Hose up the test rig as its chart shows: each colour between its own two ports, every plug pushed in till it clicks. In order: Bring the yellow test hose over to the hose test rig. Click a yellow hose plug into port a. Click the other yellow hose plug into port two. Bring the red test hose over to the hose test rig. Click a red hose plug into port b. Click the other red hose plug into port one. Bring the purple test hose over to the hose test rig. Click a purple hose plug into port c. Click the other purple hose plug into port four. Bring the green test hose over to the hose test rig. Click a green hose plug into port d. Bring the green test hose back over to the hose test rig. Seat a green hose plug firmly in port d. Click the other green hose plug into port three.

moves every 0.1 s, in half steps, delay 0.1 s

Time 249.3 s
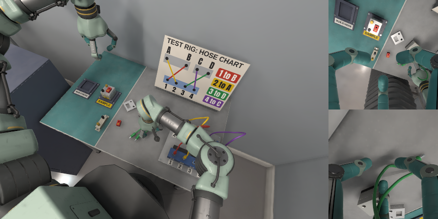C562 R495675314500600499401500514044t500470646i526515647m474515647e543603264 L446605368500600500585500553045t500531633i526485633m474485633e389563329

R494510491500564500500
R494512491500564500500
R494512491501562498500
R494510491501556498500
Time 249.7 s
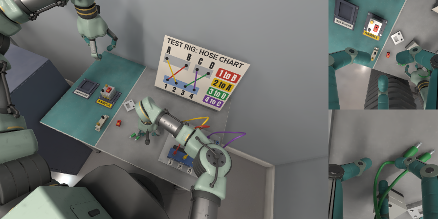C562 R494677313500600499414500551044t500470646i526515647m474515647e543607263 L446605368500600500585500553045t500531633i526485633m474485633e389563329

R494510491502550501500
R495506492502538501500
R499504494500526500500
hold
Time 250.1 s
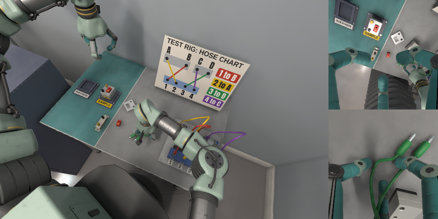C562 R493679312500600500435500576044t500470646i526515647m474515647e543611262 L446605368500600500585500553045t500531633i526485633m474485633e389563329

hold
R499498497
hold
hold
